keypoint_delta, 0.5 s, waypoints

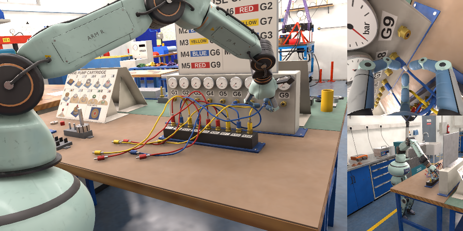R 313 256 1008, 22 77 60, -53 61 -59, 24, tips 0 -19 133, 16 9 132, -18 11 132. Base. Camera 1179, -2 25 97, 100 9 0

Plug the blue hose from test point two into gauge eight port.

R467438475483503503494498504t500501500i500500500m503499501
